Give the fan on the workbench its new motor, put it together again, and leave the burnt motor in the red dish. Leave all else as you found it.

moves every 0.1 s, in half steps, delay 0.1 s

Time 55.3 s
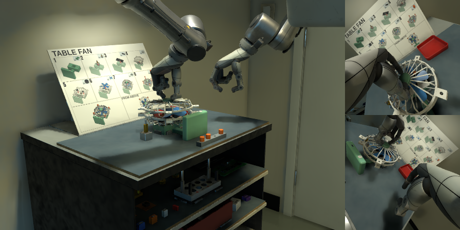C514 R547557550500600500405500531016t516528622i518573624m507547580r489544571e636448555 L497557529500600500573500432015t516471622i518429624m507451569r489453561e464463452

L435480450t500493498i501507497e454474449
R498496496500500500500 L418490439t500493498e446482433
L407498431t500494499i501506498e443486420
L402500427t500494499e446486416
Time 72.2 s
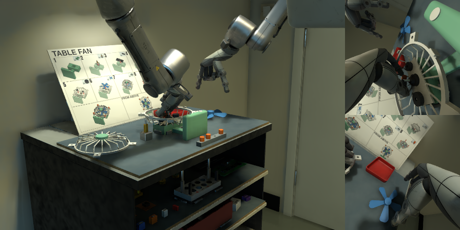C514 R536558574500600500427500568074t509490633i517612634m506547580r489543571e623450556 L494574541452582530449501414001t518463620i520437620m507454576r489457569e467471453

Li498491503
hold
Lt500500501i500500501
L500504500498498503500t500496500i500504500
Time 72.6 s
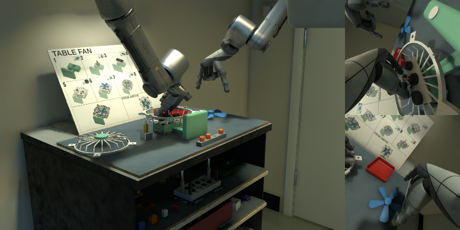C514 R536558574500600500427500568074t509490633i517612634m506547580r489543571e623450556 L494573541452582530449502414011t516469622i518430623m507453579r489457571e467471453

L500506500i500505500
L500504500t501495500i500505500
Lt501496500i501505500
Lt501496500i501505500
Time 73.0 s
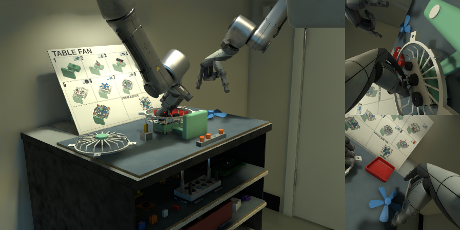C514 R537558574500600500427500568074t509490633i517612634m506547580r489543571e623450556 L494574541451582530449501414005t517465622i519434624m507453579r489457571e467471453

Lt501496500i500500499
Lt501496500
Lt501496501i499498500
Lt501496500
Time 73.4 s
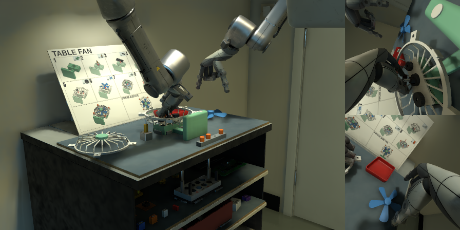C514 R537558574500600500427500568074t509490633i517612634m506547580r489543571e623450556 L494574541451582530449501414000t518460622i519436623m507453580r489457571e468471453

Lt500496500
L502498497t500499499i500502499e507494508
L505490496t500496498i500506497m500500499r500500498
L505484496t500496498i501507497m500500496r500500497
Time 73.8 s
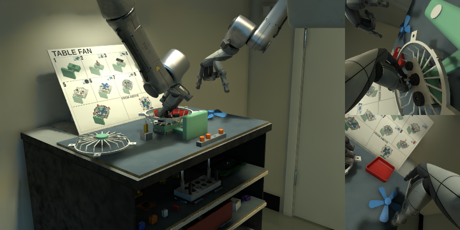C514 R536558574500600500427500568074t509490633i517612634m506547580r489543571e623450556 L494574541451582530449501414000t519456622i519435624m507453580r489457571e468470454

L505480494t500495499i501506498r500500497
L504474495t500498499i501503499m500500497r500500497
L504474495t500497499i501503499m500500497r500500497
L502482494t500501502i500500502m500500504r500500503
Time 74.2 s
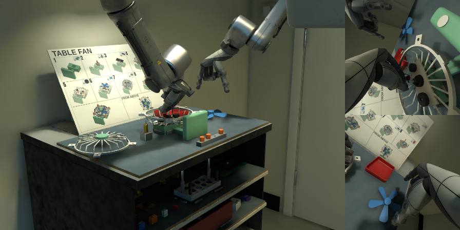C514 R537558574500600500427500568074t509490633i517612634m506547580r489543571e623449556 L495570541450582529449500414000t519454621i520441622m507453576r489456568e468466455

Lt500500502i500502502
Lt500500501i500503501r500500504
Lt500498499i500502499
Lt500495498i500505497m500500499r500500499
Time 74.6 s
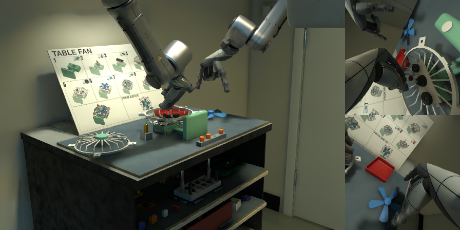C514 R536558574500600500427500568074t509490633i517612634m506547580r489543571e623449556 L495568540450582529449500414000t519455623i520441625m507453580r489457571e467464455

Lt501492497i501508496m500500496r500500497
Lt501491497i501508496r500500497
Lt501492497m500500497r500500497
Lt501492497m500500497r500500497
Lt501492497m500500497r500500497
Lt501492497m500500497r500500497
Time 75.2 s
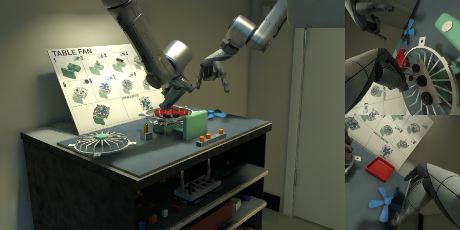C514 R536558574500600500427500568074t509490633i517612634m506547580r489543571e623449556 L495568540450582529449500414000t519453622i519442624m507453574r489456566e467464455

Lt501492497m500500497r500499497
Lt501492497m500500497r500499497
Lt501492497m500500497
Lt501492497m500499497r500499498
Lt501492496
Lt501492496r500499499
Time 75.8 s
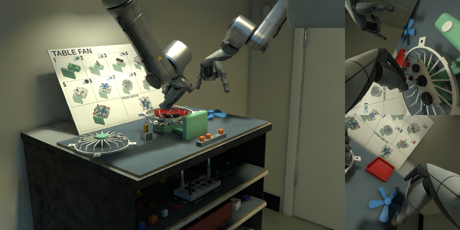C514 R536558574500600500427500568074t509490633i517612634m506547580r489543571e623449556 L495568540450582529449500414000t519453622i519442624m507452568r489455561e467464455

Lt501492497m500499499r500498499
Lt501493497
Lt501493497
Lt501492497
Lt501492497
Lt501492497
Lt501492497
Lt501492497
Lt501492497
Lt501492497
Lt501492496
Lt501492496
Lt501492497i502508496
Lt501493497
Lt501493497
Lt501493497i501508496
Lt501493497
Lt501493497
Lt501493497
Lt501492497
Lt501492497
Lt501493497
Lt501493497
Lt501492497
Lt501492497
Lt501492497
Lt501492497
Lt501493497
Lt501493497
Lt501492497
Lt501492497
Lt501493497
Lt501493497
Lt501493497
Lt501493497
Lt501493497
Lt501493497
Lt501493497
Lt501493497
Lt501493497
Lt501493497
Lt501493497
Lt501493497
Lt501493497
Lt501493497
Lt501493497
Lt501493497
Lt501493497
Lt501493497
Lt501493497
Lt501493497
Lt501493497
L501500498497512498500t500496498i500506497m500501502r500501501
L498502499493526492500t499504499i499498498m500502507r500503506
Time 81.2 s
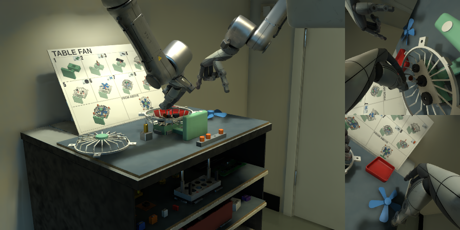C514 R536558574500600500427500568074t509490633i517612634m506547580r489543571e623449556 L495568540450582529449500414000t519453622i520442624m507451567r489453560e467464455

L497502498489540489500t498512500i499491500m499500507r500501507
L494502498485548486500t498512500i499490500m499501509r500502509
L492504497484552485500
L492504497484554485500m500501504
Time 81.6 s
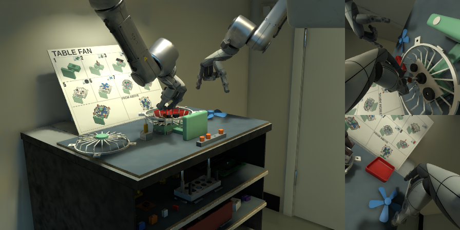C514 R536558574500600500427500568074t509490633i517612634m506547580r489543571e623449556 L496569541464587534429498430003t517463622i519435623m507452575r489455568e462467449

L492504497485550486500m500500502
L494504498487542487500t500501500
L498500499492526491500
L501498498495510496500
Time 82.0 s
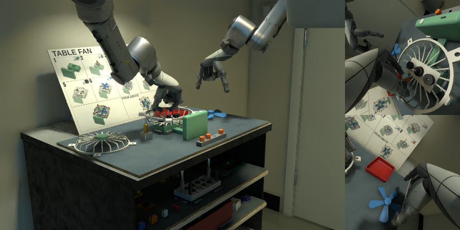C514 R536558574500600500427500568074t509490633i517612634m506547580r489543571e623449556 L495571541484593533408499460008t517466622i518432624m507453580r489456571e462476446

L500498497498502499500
L500498497
hold
hold
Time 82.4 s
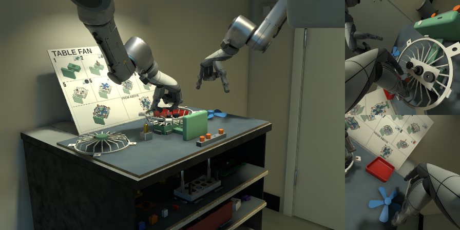C514 R537558574500600500427500568074t509490633i517612634m506547580r489543571e623449556 L495571541488594532407500464008t517467622i518431624m507453580r489456571e463477446

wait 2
L498504499
L499510502
L499514502
L499514502
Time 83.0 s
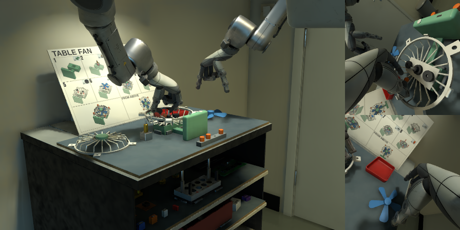C514 R536558574500600500427500568074t509490633i517612634m506547580r489543571e623449556 L495572541488594532407500464008t517467622i518431624m507453580r489456571e464479447

L497510500
L497504500
L500504500
L501506498
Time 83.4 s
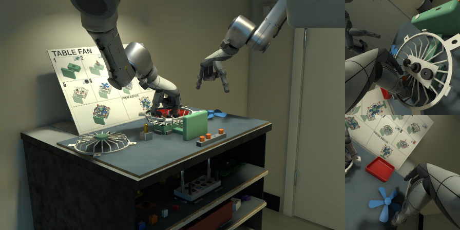C514 R536558574500600500427500568074t509490633i517612634m506547580r489543571e623449556 L494574542488594532407500464008t517467622i519431624m507453580r489456571e465481447

hold
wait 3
L503502492
L503504492
hold
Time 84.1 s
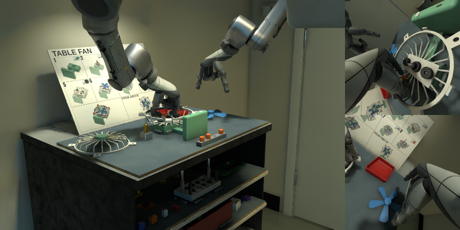C514 R536558574500600500427500568074t509490633i517612634m506547580r489543571e623449556 L494575543488594532407500464008t517467622i518432624m507454580r489456571e466482447

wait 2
L505506491
hold
L503506490
hold
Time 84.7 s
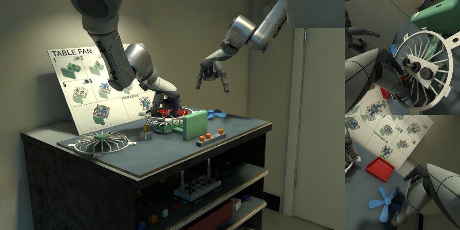C514 R536558574500600500427500568074t509490633i517612634m506547580r489543571e623449556 L494575542488594532407500463007t517467622i518432623m507454579r489456571e465482447

hold
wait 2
Lt500497501i500503501
Lt500496501i500504501
Lt500499500i500505500
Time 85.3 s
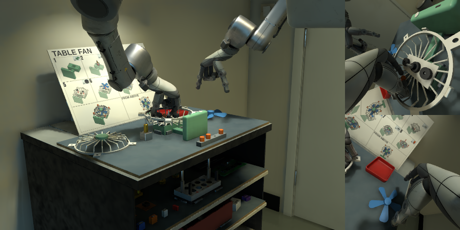C514 R536558574500600500427500568074t509490633i517612634m506547580r489543571e623450556 L494575542488594532407500463006t517466622i518433624m507454579r489456571e465482447

Lt500501500i501506500
Lt500497499i500503499
Lt501493499i501504498m500499499r500500499
Lt501490497i501506496m500500496r500500497
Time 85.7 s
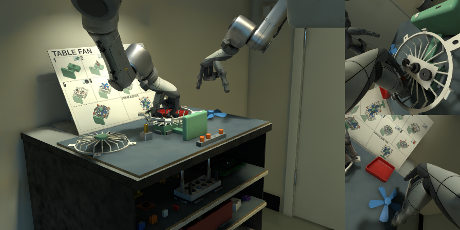C514 R537558574500600500427500568074t509490633i517612634m506547580r489543571e623450556 L495576542487594531407500463004t517466623i519438624m507453580r489456571e465482447

L504506495
Lt501491497m500500497r500500497
Lt500493499m500500497r500500497
Li500501500m500500497r500500497
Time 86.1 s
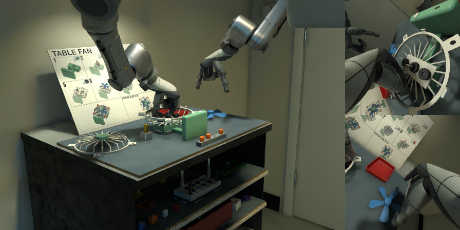C514 R536558574500600500427500568074t509490633i517612634m506547580r489543571e623450556 L494576542487594532407500463000t518461621i520443621m507453576r489456567e465482447

Lt500495500m500500497r500500497
Lt500494499m500500497r500499497
Lt501493498i500501500m499500497r500499497
Lt501493498m499500497
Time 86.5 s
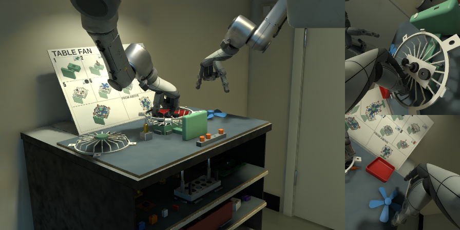C514 R536558574500600500427500568074t509490633i517612634m506547580r489543571e623450556 L494576542487594532407500464000t518461622i520444621m508453571r489456563e465482447

Lt501493498m500499498r500499498
Lt501493498m500499498
L509494495t500497499i499497501m500499501r500500501
L510480490t499504501i498490502m499500506r500501506
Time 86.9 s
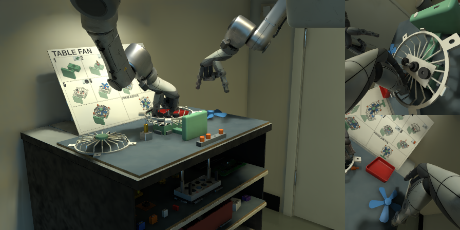C514 R536558574500600500427500568074t509490633i517612634m506547580r489543571e623450556 L494575542487594532407499463000t518460621i520445621m507452568r489455561e465482447

L513468490498490496500t498510501i497484502m499500509r500502509
L507458491496472492500t498511501i498486502m500499508r500501508
L503456490494460488500m500500506
L500458490491452485500
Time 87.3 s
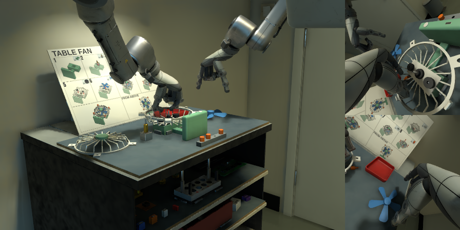C514 R537558574500600500427500568074t509490633i517612634m506547580r489543571e623449556 L496569540487595528412502452012t516469622i518429623m507452577r489457570e462475446

L499462484489446484500
L496464479489442484500
L495474471489440484500
L493482467489440484500
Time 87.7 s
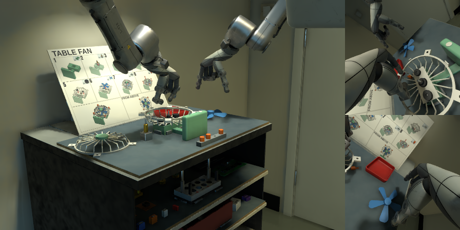C514 R536558574500600500427500568074t509490633i517612634m506547580r489543571e623449556 L495562536489598515440505421014t516471622i518428624m507453580r489456571e458462445

L492490461488442486500
L491496460488446486500
L489498461491454488500
L491498463492462491500e497478498
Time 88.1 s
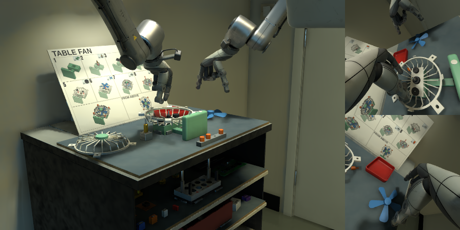C514 R537558574500600500427500568074t509490633i517612634m506547580r489543571e623449556 L494560528497600503478503402014t516471622i518428624m507453580r489456571e457453445

L494498472495476494500e500486500
hold
hold
hold
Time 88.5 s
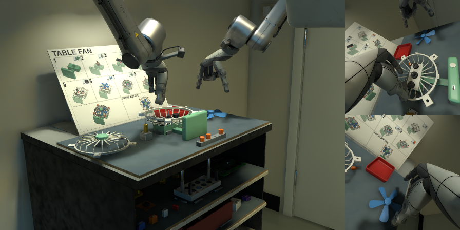C514 R536558574500600500427500568074t509490633i517612634m506547580r489543571e623449556 L493560524501600500493500400014t516471622i518428624m507453580r489456571e456450444

hold
hold
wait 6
Lt499503503i499495504
Lt497513510i498483511
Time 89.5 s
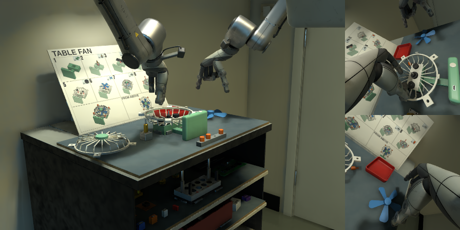C514 R536558574500600500427500568074t509490633i517612634m506547580r489543571e623449556 L493560524500600500492500400014t516471622i518428624m507453580r489456571e456449444

Lt494528512i498469511
Lt494532508i500468505
Lt496525501i501479499
Lt498513498
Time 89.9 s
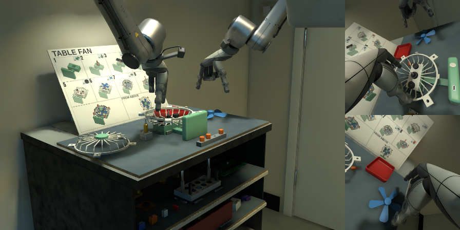C514 R536558574500600500427500568074t509490633i517612634m506547580r489543571e623449556 L493560524500600500492500400063t510502635i516392635m507453580r489456571e456449444

hold
hold
L500500497i500499500
L500504500500506500500t501497500i500503500
L499506502500510500500t501493500i500506500
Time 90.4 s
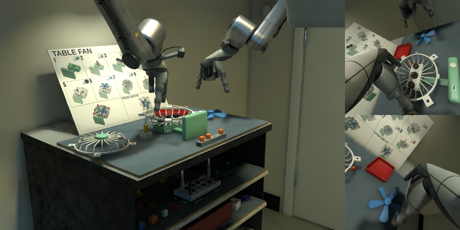C514 R536558574500600500427500568074t509490633i517612634m506547580r489543571e623449556 L493560524500600500492500400072t509510633i516390635m507453580r489456571e456449444

L498504499500508500500t502491500i500509500
L500502497t502490500i500509500
Lt502490500i500510500
Lt502490500i500510500
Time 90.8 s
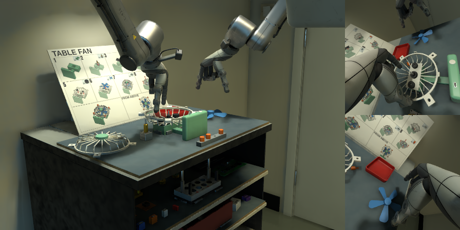C514 R536558574500600500427500568074t509490633i517612634m506547580r489543571e623449556 L492561525500600500487500401057t510500633i516400635m507453580r489456571e456451444

Lt502489501i500511500
Lt502489501i500511500
Lt502489500i500511500
L500502497t502491500i500511500
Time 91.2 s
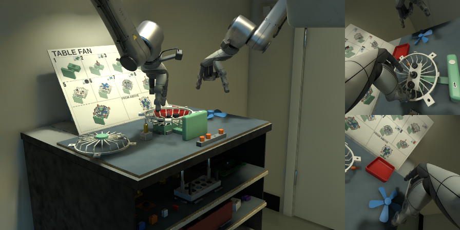C514 R536558574500600500427500568074t509490633i517612634m506547580r489543571e623449556 L493561525500600500487500401037t513486634i516414635m507453580r489456571e456451444

L501520496t501493500i500511500
L501540496t501493500i500505500
L499544494t501496500
L501536496t500498499i500506499r500500499
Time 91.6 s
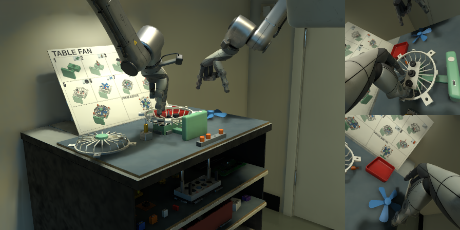C514 R537558574500600500427500568074t509490633i517612634m506547580r489543571e623449556 L493566524500600500487500401020t514476634i517426636m507453580r489456571e456456444

L500520497t500501500i500502500r500500501
L500504497502500501500t500498500
Lt500499500i500501500r500500501
Lt500494499i500506498m500500498r500500498
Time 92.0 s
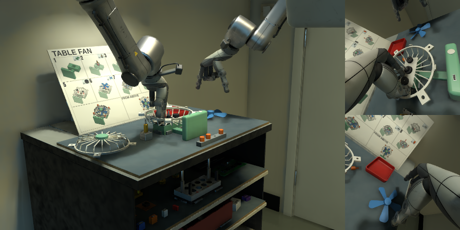C514 R536558574500600500427500568074t509490633i517612634m506547580r489543571e623449556 L492571524500600500487500401018t514474634i517429635m507453580r489456572e456461443

Lt500498500i499500500m500500501r500500499
Li499500500m500500501
Lt500501501i500498501r500500501
L500498497500498500500t500497500i500503500
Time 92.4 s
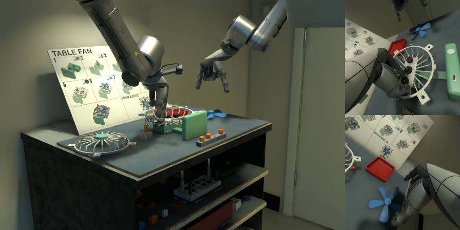C514 R536558574500600500427500568074t509490633i517612634m506547580r489543571e623449556 L492571524500600500487500401014t515471634i516430635m507453580r489456571e456461443

Lt501496500
Lt501495500i500504500
Lt500501500i500504500
L501498498500488500500t500501500i501504500
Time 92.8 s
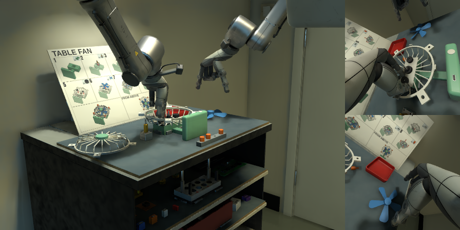C514 R536558574500600500427500568074t509490633i517612634m506547580r489543571e623449556 L492571524500600500488500401010t515469634i517433635m507453580r489456571e456461443

L500498500500444500500t500498500i500501500e522492530
L501498498500402500500t501489498i501508498m500500498r500500498
L501498498502384501500t502482495i502514495m500500496r500500497e550504556
L501498496500380503500t502480494i503517494r500500497
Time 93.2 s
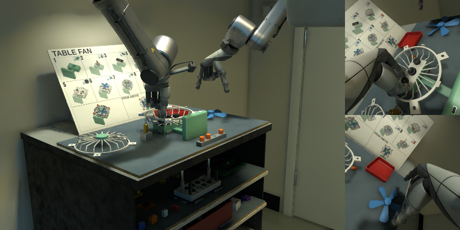C514 R536558574500600500427500568074t509490633i517612634m506547580r489543571e623449556 L492571524501600500536500407008t515468634i517435635m507453579r489456570e460460447

L500498497498380503500t502482494i503516494m500500497r500500497e563530556
L501498496498380503500t502481494i503517493m500500497r500500497e568538555
L502498497498380503500t501481494m500500497r500500497
L505498496498390503500t502481494m500500497r500500497e568546543
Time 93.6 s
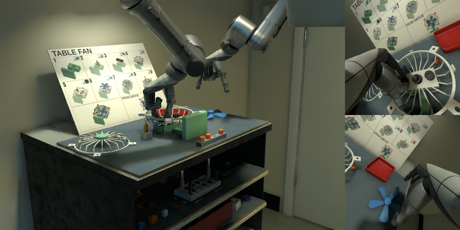C514 R536558574500600500427500568074t509490633i517612634m506547580r489543571e623449556 L492571524501600501595499468007t516467634i518436635m507453575r489456566e471465458

L505498496499434502500t501481494i502516494m500500497r500499497
L504498498499476502500t501482495m500500497r500499497
L502496497t501483495m500500497r500499497
Lt501483495m500500497
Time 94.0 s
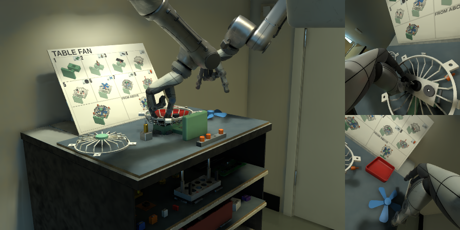C514 R536558574500600500427500568074t509490633i517612634m506547580r489543571e623449556 L492571524500600500600500509006t516466634i517435635m507452571r489455562e479471463

Lt501483495i503518494m500499497r500499498
Lt501490497i502511496m500500499r500499500
L501498498t500498500i500502500m500500501r500500501
L501498498502520501500t500501500i500500499
L500498500502564501500t500501500m500500502
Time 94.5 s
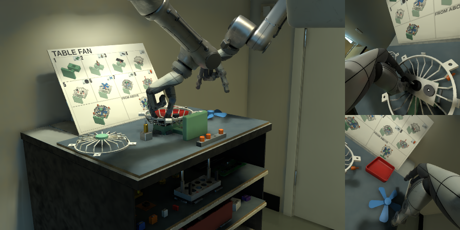C514 R536558574500600500427500568074t509490633i517612634m506547580r489543571e623449556 L492571524500600499600500508007t516466634i517434635m507452569r489454561e479471463

L500496500500602500500t500501500i500500499e449460468
L500494497501618498500t500501500e441452462
L499492494501620498500t500503499i500497500
L499494494500622497500t500503499e437468444
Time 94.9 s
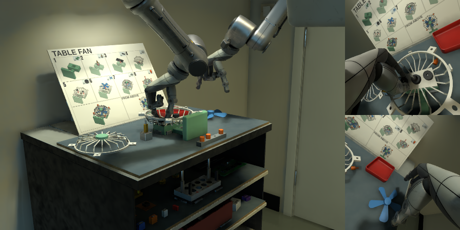C514 R537558574500600500427500568074t509490633i517612634m506547580r489543571e623449556 L492571525499600500585501448010t515469634i517433635m507452570r489455562e471463458

L500496497500622497500
L500502497501620496500t500500501i500498500m500500502r500501504e452500445
L499504494501602496500i499498501m500499504r500501506
L496502492501558498500r500501506
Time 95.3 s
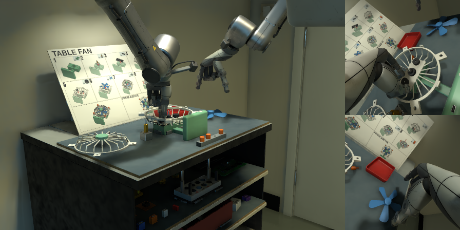C514 R536558574500600500427500568074t509490633i517612634m506547580r489543571e623450556 L493570525499600500513500401014t515472634i517430635m507452571r489455563e460459447

Lm500500502
Lm500500502
Lm499500502r500500502
Lt500499500i500502500m499501506r500501503
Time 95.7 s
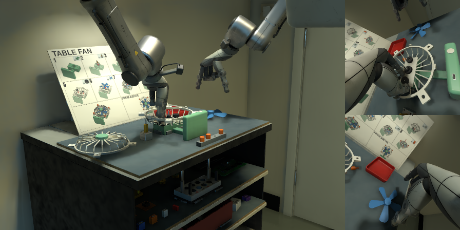C514 R536558574500600500427500568074t509490633i517612634m506547580r489543571e623449556 L492571524499600500488500401014t515470635i516428636m507452575r489456568e457460444

Lt501495500i501506500
Lt501494500i501507500r500500501
Lt500499500i500507500m500500501
L500498497500498497500i500507499
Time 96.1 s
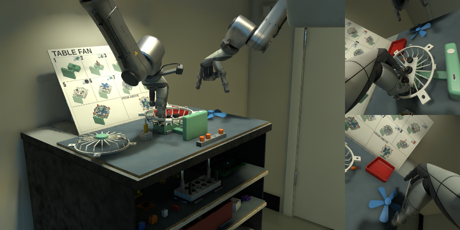C514 R536558574500600500427500568074t509490633i517612634m506547580r489543571e623449556 L492571524500600500488500401010t515469635i517433636m506453580r489457571e456460443

Lt501492498i501506498m500500499
L500498497500498500500t502484496i502512496m500500497r500500497
L500498497500468500500t502482495i502513495m500500496
L501498498500422500500t501489497i501508497r500500497e529492538
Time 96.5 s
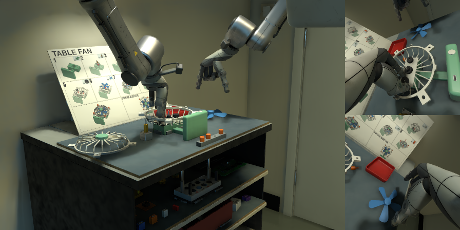C514 R536558574500600500427500568074t509490633i517612634m506547580r489543571e623449556 L492571524501600500489500401008t515468635i517435636m506453579r489456570e456460443

L501498498502392501500t501489497i501509497m500500497r500500497
L501496498500382503500t501486496i502511496m500500497r500500497e555512560
L501498498499380502500t501484496i502512496m500500497r500500497
L501498498498378503500t501482495i502514495m500500497r500499497e567534557
